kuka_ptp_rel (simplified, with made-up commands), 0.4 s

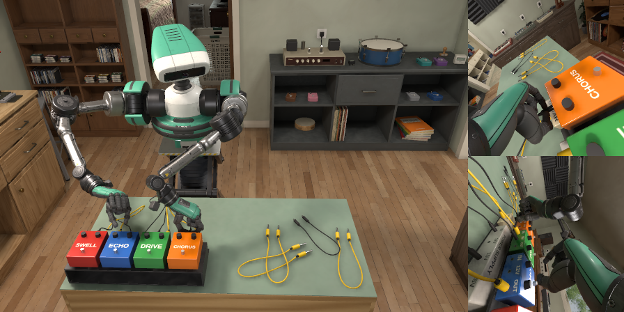R joints 118 51 -131 94 37 18 19, 632 -131 166, 72 27 -64, 3 91 42, 13, tips 15 27 124, 15 67 125, 6 43 74, -10 40 66, -21 39 60. L joints 106 1 -120 57 88 -97 144, 597 86 79, 12 0 -99, 0 -100 0, 0, tips 17 -37 106, 19 -55 108, 7 -45 62, -10 -43 56, -22 -42 51. Torso joints 262. Base. Camera 1556 308 992, -85 -6 -53, -5 100 -3

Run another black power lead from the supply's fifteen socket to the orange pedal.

R: PTP_REL {A1 -0.03, A2 -0.05, A3 -0.01, A4 -0.07, A5 0.01, A6 0.04, A7 0.02}
R: GRIP(12.8)
L: PTP_REL {A1 -0.30, A2 -0.39, A3 -0.02, A4 -1.27, A5 -0.14, A6 0.09, A7 -0.79}
